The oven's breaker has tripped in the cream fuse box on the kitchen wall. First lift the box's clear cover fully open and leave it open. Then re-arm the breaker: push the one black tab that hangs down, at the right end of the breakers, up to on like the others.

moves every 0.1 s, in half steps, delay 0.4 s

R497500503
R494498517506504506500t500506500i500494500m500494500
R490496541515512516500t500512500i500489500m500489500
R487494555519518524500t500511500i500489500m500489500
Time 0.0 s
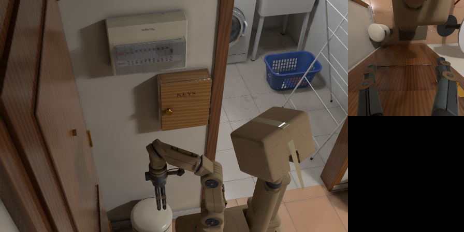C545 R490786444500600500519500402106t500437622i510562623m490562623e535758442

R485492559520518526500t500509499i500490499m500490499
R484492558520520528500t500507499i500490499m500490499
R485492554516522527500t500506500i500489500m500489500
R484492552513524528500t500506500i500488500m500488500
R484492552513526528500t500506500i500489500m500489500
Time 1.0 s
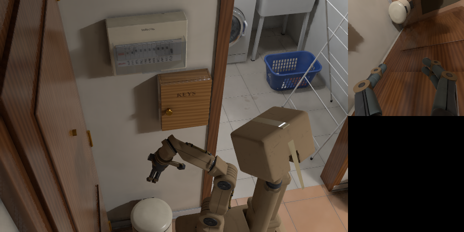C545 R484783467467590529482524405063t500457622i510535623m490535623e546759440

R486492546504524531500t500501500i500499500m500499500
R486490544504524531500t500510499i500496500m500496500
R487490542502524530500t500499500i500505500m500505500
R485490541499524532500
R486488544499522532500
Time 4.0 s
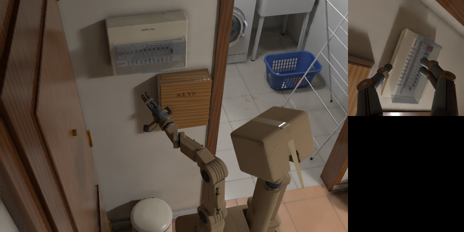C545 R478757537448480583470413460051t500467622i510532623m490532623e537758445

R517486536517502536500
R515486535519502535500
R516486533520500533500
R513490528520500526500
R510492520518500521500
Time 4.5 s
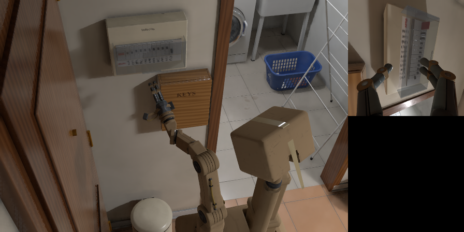C545 R483752548461456581499412452051t500467622i510532623m490532623e531761456

R504496512512500513500
R501498504
hold
hold
hold
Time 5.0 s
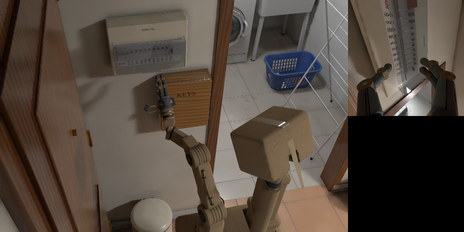C545 R488749555475434571521425438051t500467622i510532623m490532623e525767469

hold
hold
R494500500
hold
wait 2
R495492513501500503500
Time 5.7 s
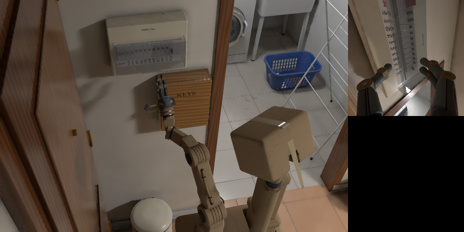C545 R488748555476433571521425437051t500467622i510532623m490532623e524768471

R493484525
R493482531
R493480531
R493474525
R493470513
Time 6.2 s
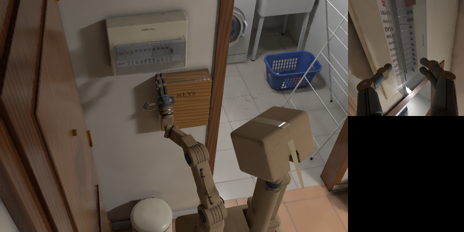C545 R487747557477433570522426436051t500467622i510532623m490532623e524769472

R496474499
R501480485
R503486473502498501500
R505484463
R506478453504498501500
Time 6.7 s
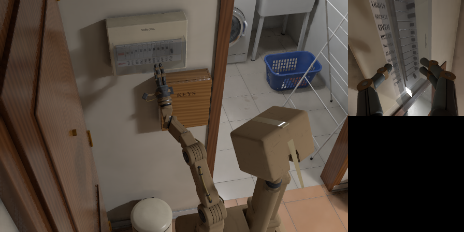C545 R486740564477433570522426436051t500467622i510532623m490532623e522773476

R509468446506498502500t500501500
R509458444508498501500
R509448446508498503500t500502500
R507436450508496503500
R507430458508496503500
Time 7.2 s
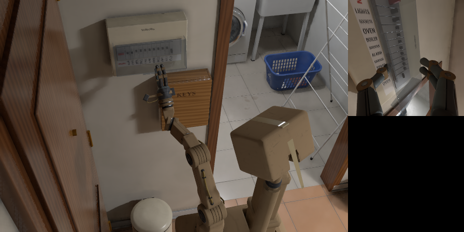C545 R488735554476431569524428435052t500466622i510532623m490532623e525767470

R504424470508498503500
R501420479508498503500t500503500
R500424489508496503500
R500432500508496503500
R497442508508498503500
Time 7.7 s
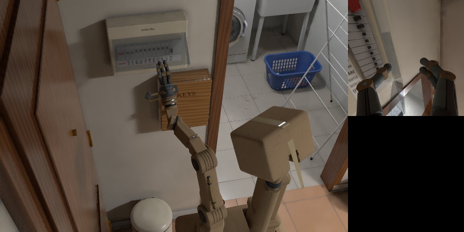C545 R491719542476426563527432431052t500466622i510532623m490532623e530762459

R496450511t500504500
R495462513504498501500
R496474511504498499500
R496486505
hold
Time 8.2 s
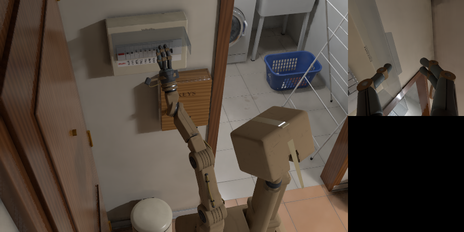C545 R491700541477422558530437428051t500466622i510532623m490532623e528764463

hold
hold
R503520499500502500500
R507544498498504499500
R515564505494506498500t500499500
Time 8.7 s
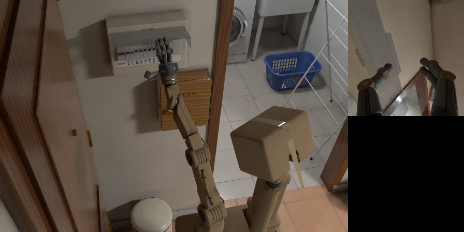C545 R491695543476421557531438428051t500467622i510532623m490532623e525768470

R523574519492508497500
R527578537489510496500t500498500
R528574552486510497500
R526568563488510498500
R523560568489510496500
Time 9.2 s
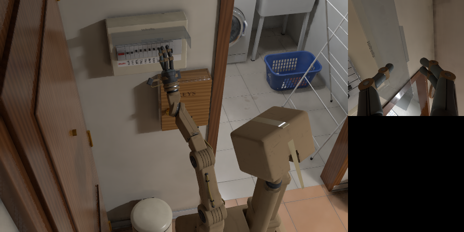C545 R494706543477423560528436428049t500469622i510532623m490532623e528764464

R518546564491510497500
R511534557492508499500
R505520544494506500500
R498508529
R497496514
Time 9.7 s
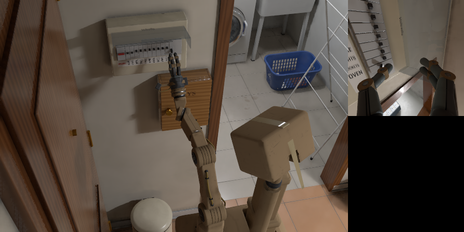C545 R502724559480430569519428433050t500468622i510532623m490532623e530766468

R496488505498500499500
R496482501
R497478497
R498478495
R498480495
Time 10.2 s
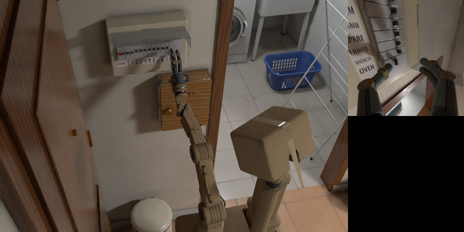C545 R503727568483433572517426435050t500468622i510532623m490532623e528771477

R497488497
hold
hold
R500506489
R502514477t500497500i500503501m500503501
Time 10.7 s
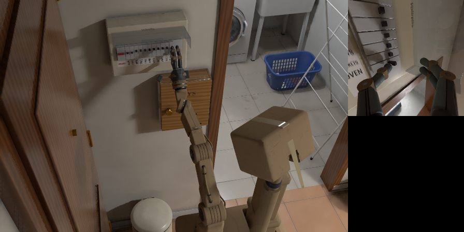C545 R503722568483433572516426435051t500467622i510532623m490532623e528771477

R504520459t500492500i500508501m500508501
R508526443t500486500i500513500m500513500
R510532429t500484500i500517500m500517500
R512534419t500482500i500518500m500518500
R511530417t500484500i500519499m500519499
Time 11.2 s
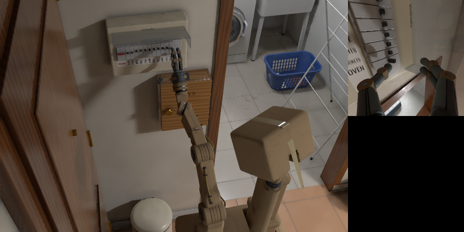C545 R504724564483433572517426435054t500466622i510534623m490534623e529769474

R511524423
R508518437t500496500
R506512453t500496499
R502506475
hold
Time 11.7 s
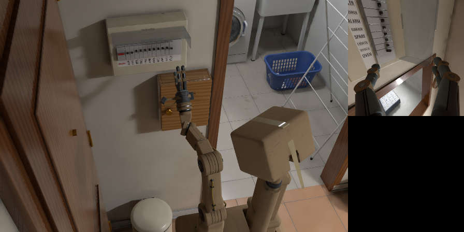C545 R508732544483433572516426435104t500441623i510559623m490559623e534760455

hold
hold
hold
hold
hold
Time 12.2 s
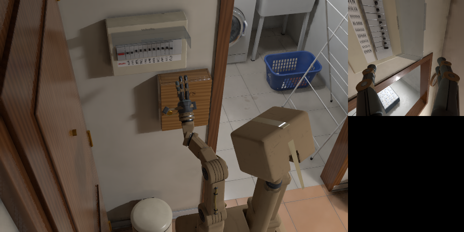C545 R510734535483433572516426435106t500436622i510563623m490563623e538758446

hold
hold
hold
hold
hold
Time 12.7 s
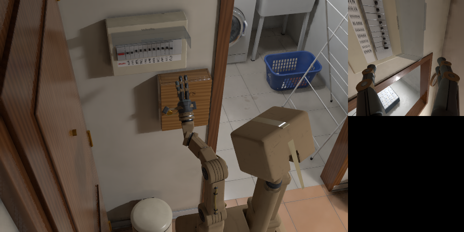C545 R510734535483433572516426435106t500436622i510563623m490563623e538758446

hold
hold
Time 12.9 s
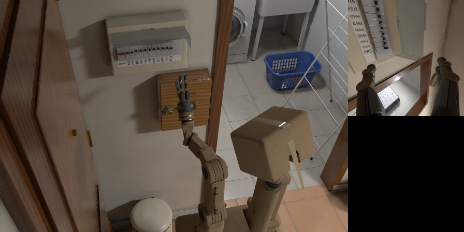C545 R510734535483433572516426435106t500436622i510563623m490563623e538758446

hold
hold
hold
hold
hold
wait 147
done
